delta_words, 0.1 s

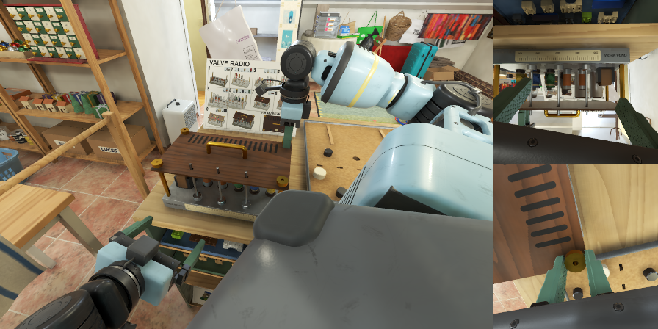R 114 321 489, 1 100 -1, 21 1 98, 25. L -148 373 226, 21 45 87, -92 -20 33, 110. Base. Head -55 40. Camera 1327, 0 64 77, 100 0 0

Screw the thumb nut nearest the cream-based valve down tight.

R open 14 B500500500 E500500
